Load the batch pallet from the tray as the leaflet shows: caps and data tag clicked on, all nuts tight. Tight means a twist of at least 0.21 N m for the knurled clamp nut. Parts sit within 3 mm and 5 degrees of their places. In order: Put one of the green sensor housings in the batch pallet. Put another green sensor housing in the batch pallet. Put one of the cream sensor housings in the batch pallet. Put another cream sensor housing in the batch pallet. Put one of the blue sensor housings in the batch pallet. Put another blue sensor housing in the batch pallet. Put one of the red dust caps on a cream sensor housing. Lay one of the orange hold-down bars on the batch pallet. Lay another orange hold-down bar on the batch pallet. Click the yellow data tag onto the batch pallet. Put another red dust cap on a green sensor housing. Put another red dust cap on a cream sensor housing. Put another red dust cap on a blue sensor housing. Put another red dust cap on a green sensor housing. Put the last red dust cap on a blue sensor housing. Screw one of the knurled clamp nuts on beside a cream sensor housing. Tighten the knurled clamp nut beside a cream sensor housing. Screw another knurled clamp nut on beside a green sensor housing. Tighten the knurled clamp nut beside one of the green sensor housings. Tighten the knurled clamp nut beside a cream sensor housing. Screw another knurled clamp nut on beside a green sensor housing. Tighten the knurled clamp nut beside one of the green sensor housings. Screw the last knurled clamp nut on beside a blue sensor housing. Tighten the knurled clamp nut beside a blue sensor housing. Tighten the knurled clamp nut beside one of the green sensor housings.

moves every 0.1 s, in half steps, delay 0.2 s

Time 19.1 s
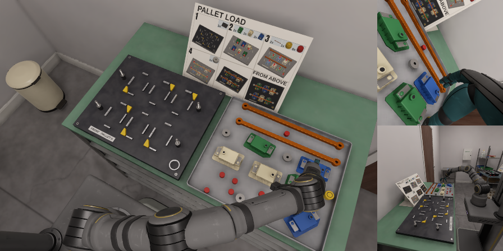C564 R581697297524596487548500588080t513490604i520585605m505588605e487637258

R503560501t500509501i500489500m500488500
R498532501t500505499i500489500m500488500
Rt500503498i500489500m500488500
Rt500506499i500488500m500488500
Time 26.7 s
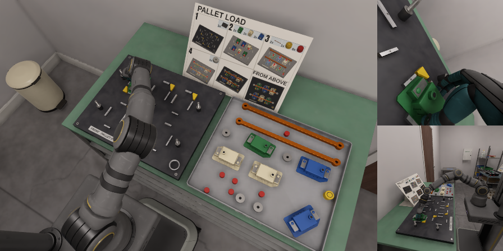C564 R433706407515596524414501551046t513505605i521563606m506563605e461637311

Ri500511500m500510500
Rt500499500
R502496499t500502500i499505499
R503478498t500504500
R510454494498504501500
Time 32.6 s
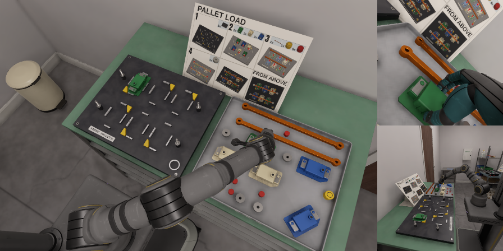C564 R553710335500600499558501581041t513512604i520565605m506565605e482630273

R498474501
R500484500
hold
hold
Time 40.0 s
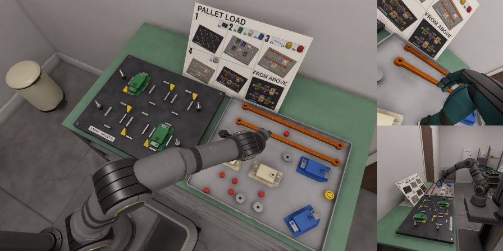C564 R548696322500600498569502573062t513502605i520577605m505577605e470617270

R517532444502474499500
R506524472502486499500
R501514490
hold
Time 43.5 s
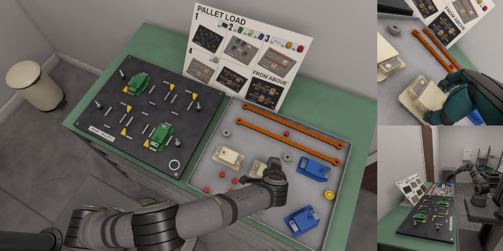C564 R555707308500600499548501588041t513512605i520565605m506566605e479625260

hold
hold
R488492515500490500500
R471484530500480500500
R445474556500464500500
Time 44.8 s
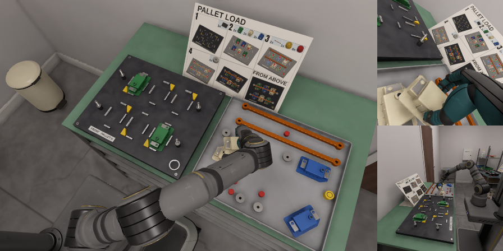C564 R528694335501600500492500600041t513512605i520565605m506566605e474620268

R399470602501440502500
R399474602501440502500
R399480602501438502500
R399490602500438500500
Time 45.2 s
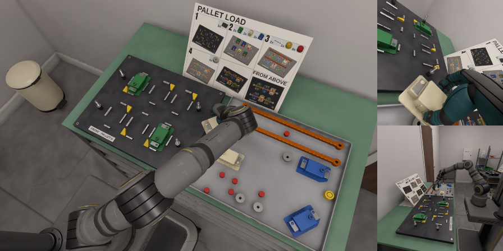C564 R511689353501600500457501590041t513512605i520565605m506566605e474621276

R400500601500438500500
R405524597500442500500
R416548588500446500500
R437570565500458500500
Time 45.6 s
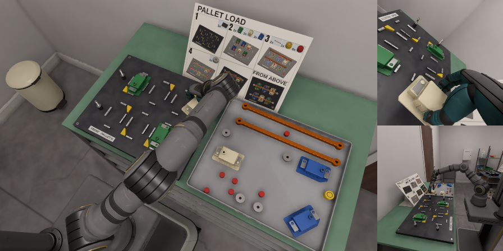C564 R493687371501600500427501569041t513512605i520565605m506566605e474629291

R460576542500472500500
R479564520
R490546506503494501500
R496524500
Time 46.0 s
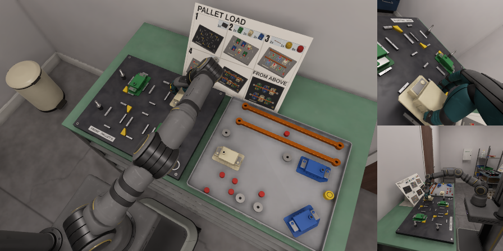C564 R482699382501600500413501549041t513512605i520565605m506566605e474641302

hold
R500500500500500500500
hold
hold
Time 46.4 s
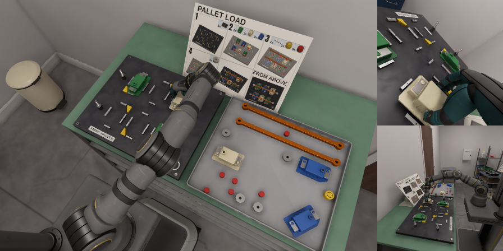C564 R481704382500600501412500548041t513512605i520565605m506566605e474642302

R500504500497500499500
R498508501
R498514501496502498500
R498516501497502499500
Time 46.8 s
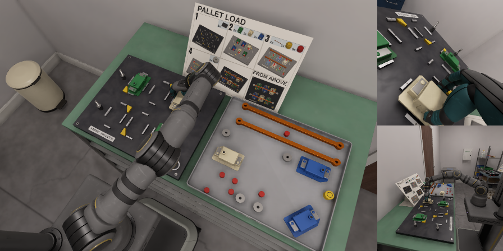C564 R481704382501600500412501548041t513512605i520565605m506566605e474643303

R500516500
R502514499t502513498i500493499m499493498
R502508499t501504500i500498500m500498500
R499506498t500499500i500501500m500501500
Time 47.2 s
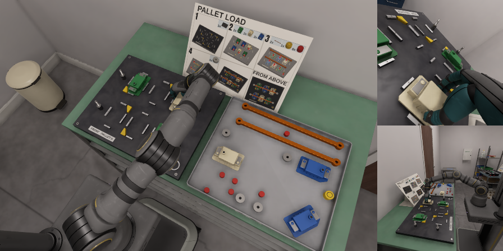C564 R481707383501600498413502548041t513512605i520565605m506566605e474644304

Ri500502500m500502500
R500502500t500499500i500502500m500502500
Rt500498500i500502500m500503500
Rt500495500i500505500m500506500
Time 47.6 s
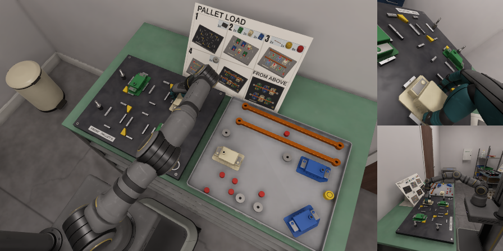C564 R481708382501600498413502548045t513510605i520567605m505567605e474644303

Rt500495500i500506500
Rt500497500
R500496500m500502500
R499478498i500504500
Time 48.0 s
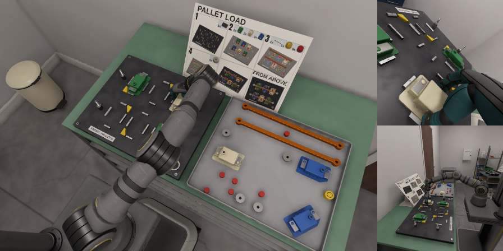C564 R481708383501600498413502548053t513505605i520571605m505572605e474644304

R501454497500502500500i500502500
R511424484500512500500
R525408465500528500500i500499500
R548420437502550499500
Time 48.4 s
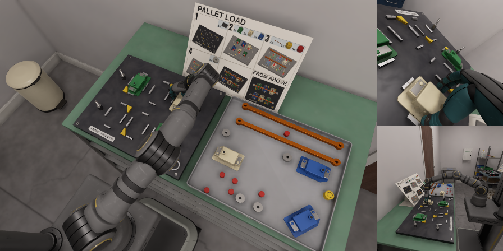C564 R481703382501600498413502549056t513505605i520574606m505574605e473641302

R564446415502568499500t500497500i500502500m500503500
R575478398501578502500
R578496392501582502500
R582508390501582502500
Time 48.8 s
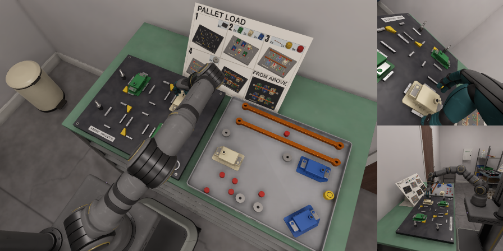C564 R489691372501600499432502573059t513504605i520575606m505575605e472624286

R583514391500582500500
R583518391500582500500
R582522394500582500500
R581526392499582498500
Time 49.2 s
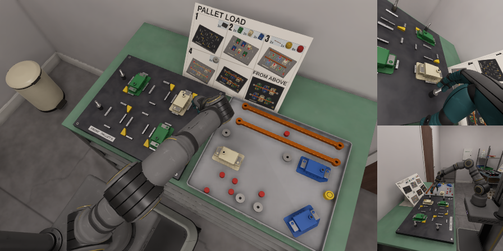C564 R504692352500600500475500597061t513502605i520576606m505577605e466614272

R579528396499580498500
R569532407499574498500
R556534424500562500500
R537534450500544500500
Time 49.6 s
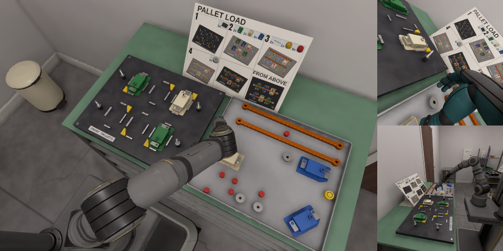C564 R518697333500600500523500597061t513502605i520576606m505577605e461610266

R522528472499526498500
R508518490
R502508496
hold
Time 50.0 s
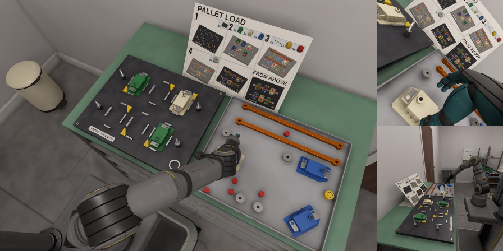C564 R524702324500600500547500588061t513502605i520576606m505577605e462611265

hold
hold
R499520503
R499538503501500502500
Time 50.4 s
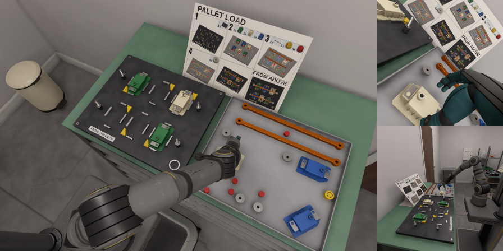C564 R524703324501600499548500588061t513502605i520576606m505577605e462611265

R499548503
R499542503t500502500i500498500m500497500
R500530500t500507500i500493500m500492500
R500520500t500511500i500489500m500488500
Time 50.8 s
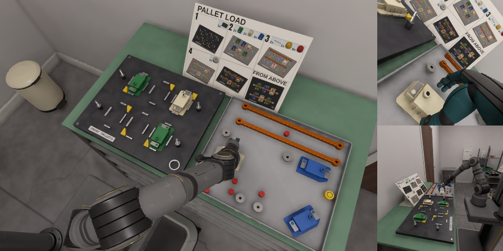C564 R524710325500600500548500588061t513502605i520576606m505576605e467614264

R500512500t500511500i500489500m500488500
Rt500510500i500489500m500488500
Rt500501500i500499500m500499500
Rt500508499i500498499m500498499
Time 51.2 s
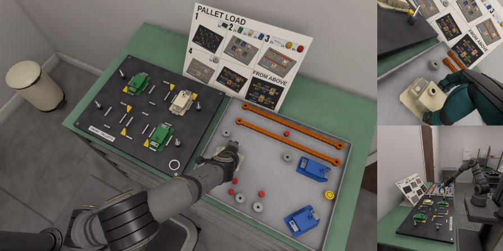C564 R524712325500600500548500588042t513510605i520565606m505565606e468615263

Rt501515498i499495499m500495498
R500502500t501517497i499493499m500493498
Rt501518497i499491499m500491498
R500500500m499490498
R501496502
R501490502
R501480502
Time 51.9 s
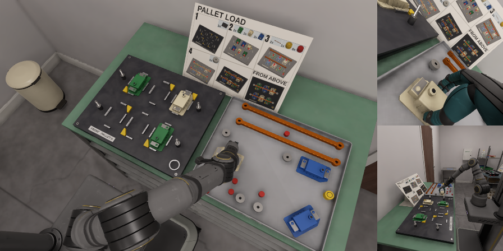C564 R524712324500600500548500588041t513512605i520565605m505565606e468615263

R500468500
R498464501
R498466501
R500476500
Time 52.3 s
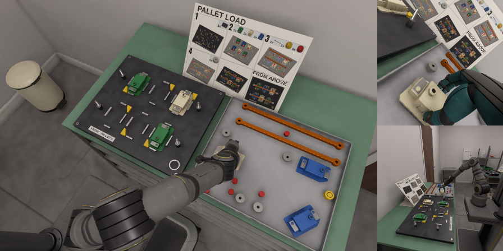C564 R524708324500600500548500588041t513512605i520565605m505565606e465613264

hold
hold
R501498502
hold
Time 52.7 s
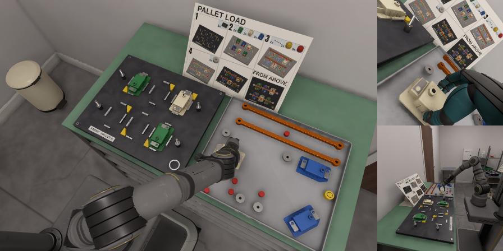C564 R524705324500600500548500588041t513512605i520565605m505565606e463611264

hold
R498478501500498500500
R493454507500494500500
R474426526500478500500
R450416548500460500500
R422428568500442500500
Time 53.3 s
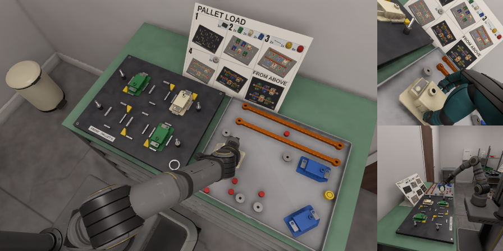C564 R523700325500600500546500589041t513512605i520565605m505565606e459609265

R401450576500432500500
R385476577500426500500
R378492572500426500500
R371504565500426500500
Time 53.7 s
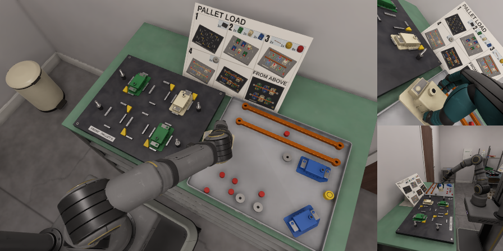C564 R509689336501600500514500599041t513512605i520565605m505565606e454607267

R366510558499428503500
R362512551499430503500
R360514548499430503500
R359518542500432500500
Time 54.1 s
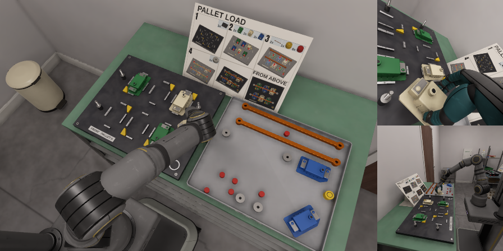C564 R487689348501600500471501596041t513512605i520565605m505565606e455607270

R359522535500432500500
R357526528500434500500
R360532522501436502500
R376538514501446502500
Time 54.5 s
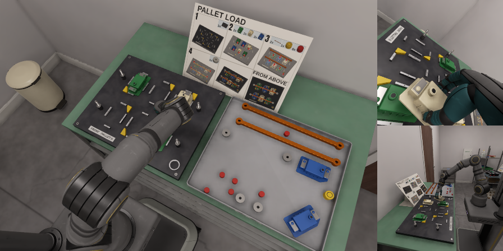C564 R462693355501600500435501576041t513512605i520565605m505565606e456609275

R400544506501456502500
R434542501500472500500
R465534501500484500500
R488520500
